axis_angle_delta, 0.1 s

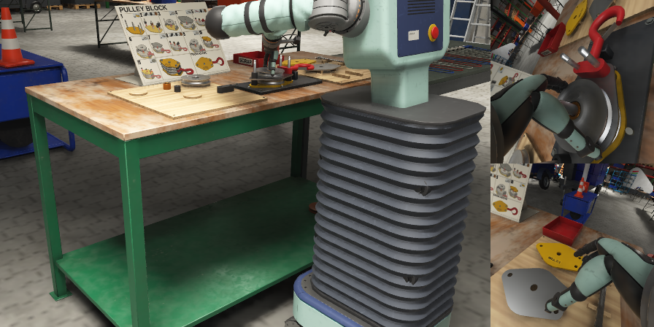R 552 -398 994, 0 53 -85, 100 0 0, 59, tips 13 -9 103, 13 89 104, 5 36 62. L 491 22 905, 3 4 -100, -82 57 0, 81, tips 12 19 99, 18 -93 102, 4 -92 104. Base. Camera -817 1302 1248, 70 -62 -35, -66 -75 1

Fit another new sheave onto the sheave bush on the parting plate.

right position: 0.0 0.0 0.0; rotation: -0.99 -0.11 0.00 0.1; thumb: 0.0 -0.1 0.0; index: 0.0 0.0 0.0; middle: 0.0 0.0 0.0
left position: -0.1 0.0 -0.4; thumb: -0.1 -1.4 0.4; index: -0.2 1.7 0.4; middle: 0.1 0.9 0.1
base: 0.0 0.0 0.0
